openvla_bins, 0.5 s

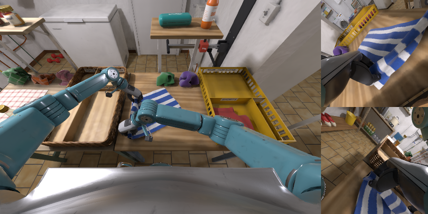R -148 135 542, 0 54 84, -100 0 -1, 3, tips 16 41 123, 21 58 125, 5 60 125. L -158 -34 684, -8 53 84, -100 -4 -7, 4, tips 16 -38 124, 21 -57 125, 4 -57 125. Base. Head 0 57. Camera 581, 0 -54 -84

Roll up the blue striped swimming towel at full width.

128 128 128 128 128 128 0 128 128 128 128 128 128 128 128 128 128 128 128 128 126 129 72 127 149 132 129 113 130 128 115 130 128 128 128 128 128
